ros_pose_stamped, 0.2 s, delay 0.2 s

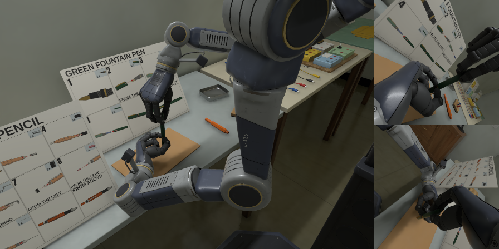R 408 167 173, 0 -5 -100, -23 97 -5, 3, tips 16 37 124, 24 56 125, 6 54 125, -10 41 57, -21 41 52. L 408 158 98, 4 -100 5, -99 -3 11, 0, tips 17 -35 106, 19 -56 108, 6 -45 63, -10 -43 57, -20 -38 54. Base. Camera -101 520 611, 60 -53 -60, -66 -75 0
right_pose: {position: {x: 0.4083, y: 0.1670, z: 0.1732}, orientation: {x: 0.115, y: -0.993, z: 0.023, w: 0.004}}
right_gripper: {position: 0.0032}
right_thumb: {thumb_x: 0.0155, thumb_y: 0.0369, thumb_z: 0.1241}
right_index: {index_x: 0.0242, index_y: 0.0559, index_z: 0.1254}
right_middle: {middle_x: 0.0058, middle_y: 0.0544, middle_z: 0.1247}
right_ring: {ring_x: -0.0096, ring_y: 0.0414, ring_z: 0.0569}
right_little: {little_x: -0.0214, little_y: 0.0410, little_z: 0.0519}
left_pose: {position: {x: 0.4081, y: 0.1580, z: 0.0979}, orientation: {x: 0.520, y: -0.450, z: 0.495, w: 0.531}}
left_gripper: {position: 0.0001}
left_thumb: {thumb_x: 0.0174, thumb_y: -0.0351, thumb_z: 0.1058}
left_index: {index_x: 0.0193, index_y: -0.0556, index_z: 0.1082}
left_middle: {middle_x: 0.0064, middle_y: -0.0449, middle_z: 0.0629}
left_ring: {ring_x: -0.0098, ring_y: -0.0428, ring_z: 0.0568}
left_little: {little_x: -0.0201, little_y: -0.0381, little_z: 0.0540}
base: {forward: 0.0000, left: 0.0000, turn_left: 0.000}

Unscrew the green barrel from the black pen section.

right_pose: {position: {x: 0.4084, y: 0.1688, z: 0.1734}, orientation: {x: 0.471, y: -0.882, z: 0.018, w: 0.011}}
right_gripper: {position: 0.0000}
right_thumb: {thumb_x: 0.0145, thumb_y: 0.0469, thumb_z: 0.1211}
right_index: {index_x: 0.0228, index_y: 0.0501, index_z: 0.1234}
right_middle: {middle_x: 0.0058, middle_y: 0.0504, middle_z: 0.1236}
right_ring: {ring_x: -0.0104, ring_y: 0.0421, ring_z: 0.0563}
right_little: {little_x: -0.0211, little_y: 0.0409, little_z: 0.0521}
left_pose: {position: {x: 0.4082, y: 0.1588, z: 0.0982}, orientation: {x: 0.519, y: -0.450, z: 0.495, w: 0.532}}
left_gripper: {position: 0.0000}
left_thumb: {thumb_x: 0.0197, thumb_y: -0.0538, thumb_z: 0.0955}
left_index: {index_x: 0.0223, index_y: -0.0385, index_z: 0.0957}
left_middle: {middle_x: 0.0064, middle_y: -0.0450, middle_z: 0.0635}
left_ring: {ring_x: -0.0102, ring_y: -0.0423, ring_z: 0.0567}
left_little: {little_x: -0.0193, little_y: -0.0381, little_z: 0.0544}
base: {forward: -0.0002, left: -0.0002, turn_left: 0.000}
